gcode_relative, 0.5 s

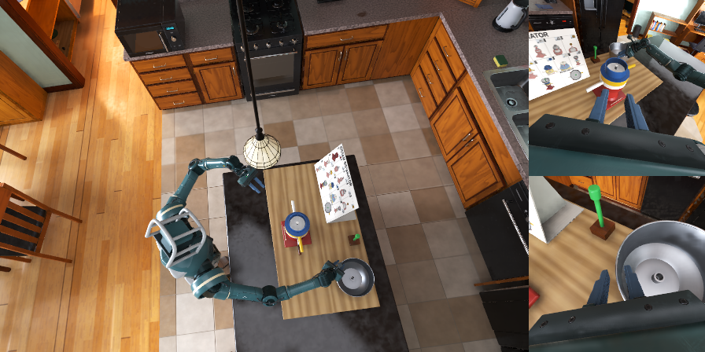R 699 -490 1048, 71 9 -70, 26 -95 14, 27. L 530 56 1333, 27 -82 -50, -95 -31 0, 29. Base. Camera 302 -528 2900, 17 37 -91, 84 -54 -7

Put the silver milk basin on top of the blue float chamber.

T1 G91 G1 X7.6 Y0.9 Z-21.7
